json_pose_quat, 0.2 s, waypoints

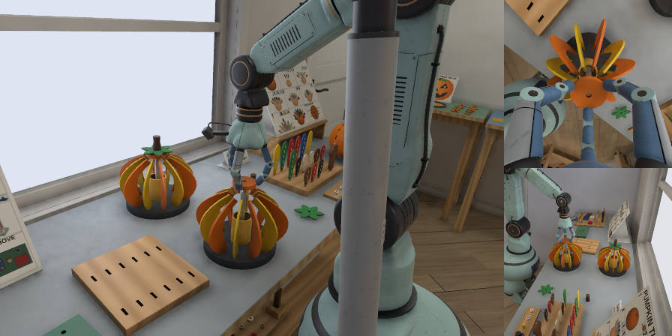R 288 -19 193, -1 0 -100, 27 -96 0, 49, tips 0 -32 146, 29 17 146, -28 16 146. Base. Camera -176 614 564, 53 -75 -40, -80 -60 8
{"arm": {"position": [0.288, -0.019, 0.193], "rotation": [0.001, -0.991, -0.135, 0.003], "gripper": 0.049, "thumb": [0.000, -0.032, 0.146], "index": [0.029, 0.017, 0.146], "middle": [-0.028, 0.016, 0.146]}, "base": [0.000, 0.000, 0.000]}

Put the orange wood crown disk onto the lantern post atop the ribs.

{"arm": {"position": [0.288, -0.019, 0.186], "gripper": 0.035, "thumb": [0.000, -0.019, 0.142], "index": [0.013, 0.008, 0.140], "middle": [-0.011, 0.006, 0.139]}}
